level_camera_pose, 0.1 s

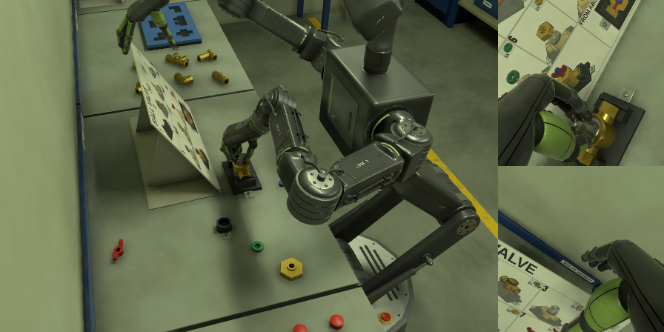R -255 595 1140, 0 100 0, -96 0 -28, 96, tips 15 -12 123, 21 106 124, 4 106 125, -13 107 122, -28 104 102. L -30 858 1018, 0 100 0, 96 0 -28, 12, tips 15 -32 124, 24 -58 125, 5 -59 124, -10 -42 57, -22 -41 52. Base. Camera 928, -1 66 75, 100 1 0
R436649535500600500404500472096t500500500i500500500m500500500r500500500l500500500 L492715505500600500596500472012t500500500i500500500m500500500r500500500l500500500 B500500500

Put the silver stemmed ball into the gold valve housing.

L492715505500600500596500472034t500511500i500489500m501486501r500502507l501502506
